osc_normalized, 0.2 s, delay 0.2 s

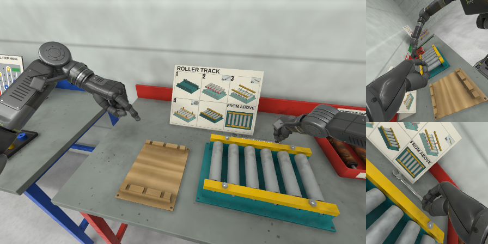R 663 -255 88, 11 -5 -99, 98 17 10, 0, tips 15 42 124, 24 52 125, 6 52 125, -10 40 66, -22 39 59. L 474 289 254, 0 -26 -97, 0 97 -26, 0, tips 32 -78 95, 28 -109 121, 5 -40 64, -10 -38 59, -22 -37 55. Base. Camera 106 18 569, 76 16 -63, 20 -98 -1

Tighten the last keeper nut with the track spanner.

[0.081, 0.034, 0.037, 0.028, 0.042, -0.090, 1.00, 0.000, 0.015, -0.009, -0.001, -0.007, -0.002, -0.001, -0.007, -0.002, 0.000, -0.001, -0.017, 0.001, 0.006, -0.008, 0.002, 0.003, -0.002, 0.000, 0.000, 0.000, 1.00, 0.000, 0.000, 0.000, 0.000, 0.000, 0.000, 0.000, 0.000, 0.000, 0.000, 0.000, 0.000, 0.000, 0.000, 0.000, 0.000, 0.000, 0.000]
